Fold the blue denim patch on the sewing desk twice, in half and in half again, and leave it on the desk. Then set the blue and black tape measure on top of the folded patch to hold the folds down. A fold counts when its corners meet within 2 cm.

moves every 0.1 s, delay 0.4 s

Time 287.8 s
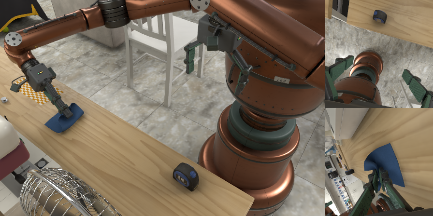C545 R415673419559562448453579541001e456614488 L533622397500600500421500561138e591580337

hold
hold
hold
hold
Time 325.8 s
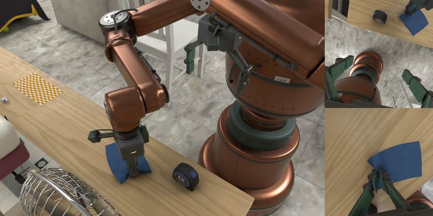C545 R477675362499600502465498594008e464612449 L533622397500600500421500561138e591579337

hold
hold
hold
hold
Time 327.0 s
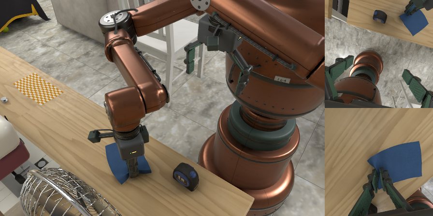C545 R477675362499600502465498594008e464612449 L533622397500600500421500561138e591579337

hold
hold
hold
hold
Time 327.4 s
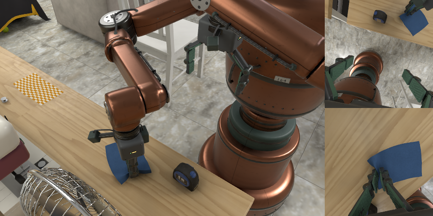C545 R477675362499600502465498594008e464612449 L533622397500600500421500561138e591579337

hold
hold
hold
hold
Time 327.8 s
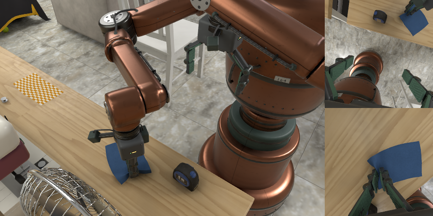C545 R477675362499600502465498594008e464612449 L533622397500600500421500561138e591579337

hold
hold
hold
hold
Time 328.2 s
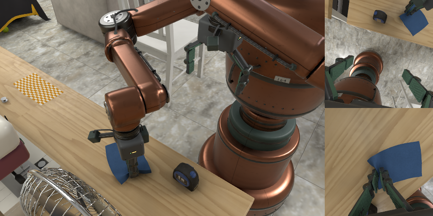C545 R477675362499600502465498594008e464612449 L533622397500600500421500561138e591579337

hold
hold
hold
hold
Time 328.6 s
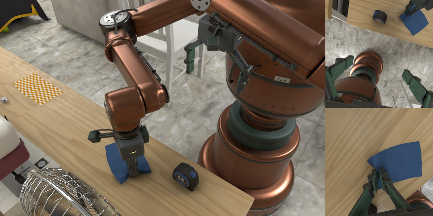C545 R477675362499600502465498594008e464612449 L533622397500600500421500561138e591579337

hold
hold
hold
hold
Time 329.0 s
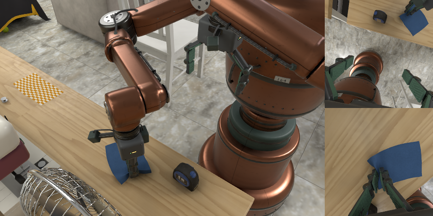C545 R477675362499600502465498594008e464612449 L533622397500600500421500561138e591579337

hold
hold
hold
hold
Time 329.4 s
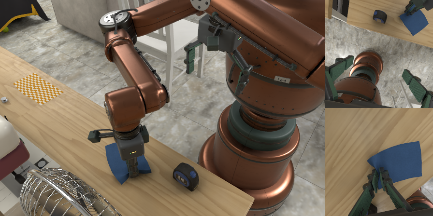C545 R477675362499600502465498594008e464612449 L533622397500600500421500561138e591579337

hold
R500499501500500500497
hold
hold
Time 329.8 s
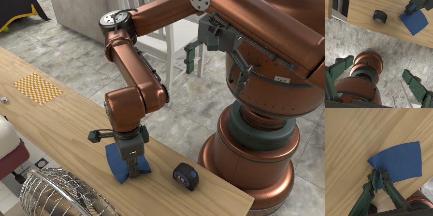C545 R477675362499600502465498594008e464612449 L533622397500600500421500561138e591579337

R500500500
hold
hold
R500496502496500498500
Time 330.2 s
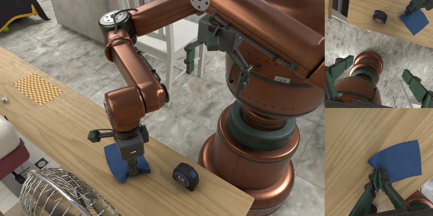C545 R476675362499600502465498594003e464612450 L533622397500600500421500561138e591579337

R499488504490500496500e489496525
R498482507485500494500
R497480510483500494496
R497481512481500493500
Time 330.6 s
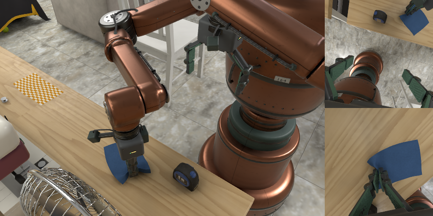C545 R476675362499600502465498594003e464612450 L533622397500600500421500561138e591579337

R496483514480500492500
R495485516479500492514
R494488518479500491500
R493492520479500491497
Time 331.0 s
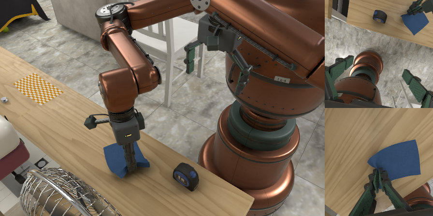C545 R475668365506598482466519592002e459611466 L533622397500600500421500561138e591579337

R492494520479500491491
R492497520478500492500
R493500520478500492500
R493503520479500492500
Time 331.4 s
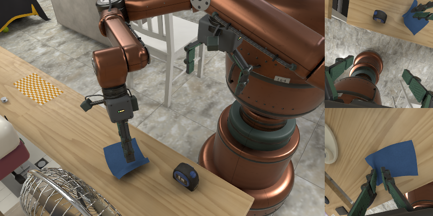C545 R473664371516589458470545584014e456613488 L533622397500600500421500561138e591579337

R493504519479500492500
R493505517480499493500
R494507517481500493500
R494508516482500494500
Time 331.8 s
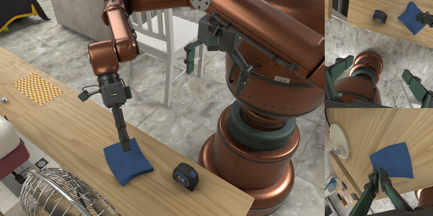C545 R471664378524573436475568569004e459613510 L533622397500600500421500561138e591579337

R495510515484500494500
R496510512486500495500
R497511510488500495500e515530514
R497510507491500497500
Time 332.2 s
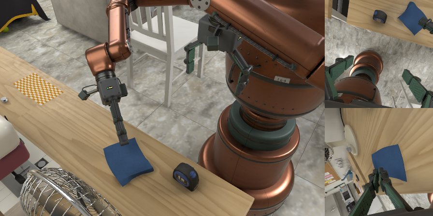C545 R468666385529554421481584551004e464616524 L533622397500600500421500561138e591579337

R498508505494500498500
R499505503496500499500
R500503502
hold
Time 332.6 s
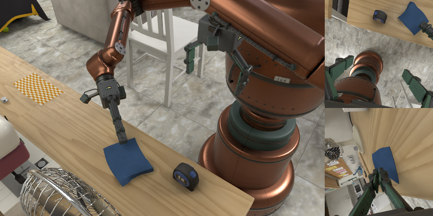C545 R467669388532541414486591538004e468623529 L533622397500600500421500561138e591579337

hold
R501500500500500500515
hold
hold
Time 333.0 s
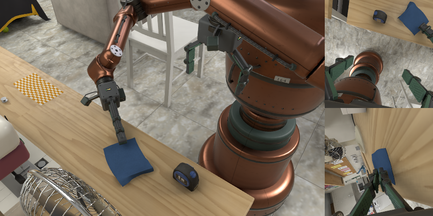C545 R466671389532536412488593534004e471629531 L533622397500600500421500561138e591579337

hold
hold
hold
R502496496505499502500
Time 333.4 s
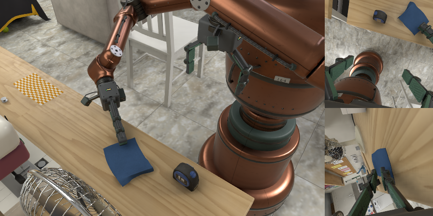C545 R466671389532536412488593534019e471629531 L533622397500600500421500561138e591579337

R504493493510499503500
R506489489514499505500
R507490489516500506500
R507490488517499507500
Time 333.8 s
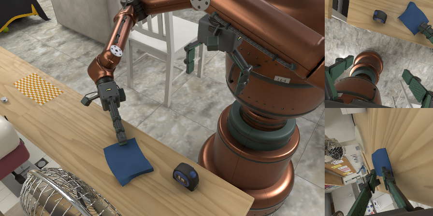C545 R466671389532537413487593535019e471629531 L533622397500600500421500561138e591579337

R506491487519499507507
R506493485520499508500
R507494483521500509500
R508495482521500509500
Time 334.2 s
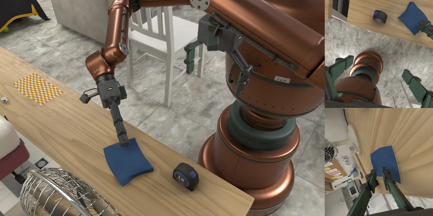C545 R468668386531552420482586548019e465617526 L533622397500600500421500561138e591579337

R508495481522500509500
R508496481522499509500
R508497480522499509500
R508498481522499509500
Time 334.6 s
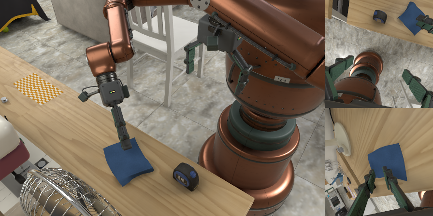C545 R471666380526572436474569567026e460611514 L533622397500600499421500561138e591579337

R508499481522499509500
R508500482521499509500
R509501483520499509500
R508502485518499508500
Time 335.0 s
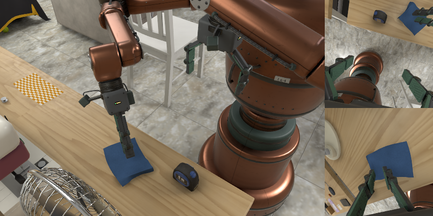C545 R474665373517590460466543584026e456610488 L533622397500600499421500561138e591579337

R508503486517499508500
R507504487515499507500
R506506488513499507500
R504510492509500505500
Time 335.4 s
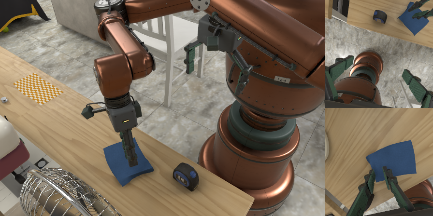C545 R476666366508598484462517591026e458608465 L533622397500600499421500561138e591579337

R502515496
R500517499
R500518501
R500513501
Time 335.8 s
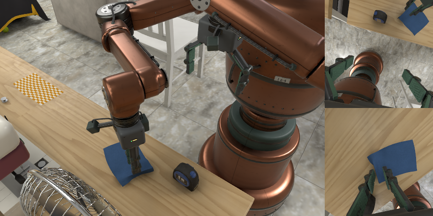C545 R478668362500600501460499592026e463607450 L533622397500600500421500561138e591579337

R501509501
hold
hold
hold
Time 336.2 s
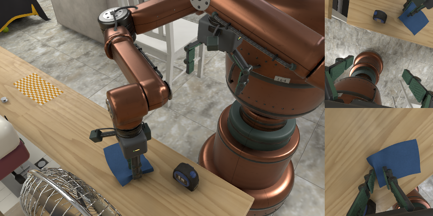C545 R478674362499600502461498592025e464610449 L533622397500600500421500561138e591579337

R500501501500500500494
R499501502500500500490
R499501503
R499500503500500500491
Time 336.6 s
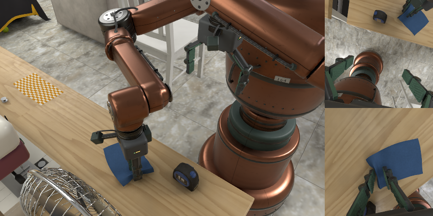C545 R478675362499600502461498592026e464610449 L533622397500600500421500561138e591579337

R499500503e498496503
R499500503500500500497
R499500503
R500500503
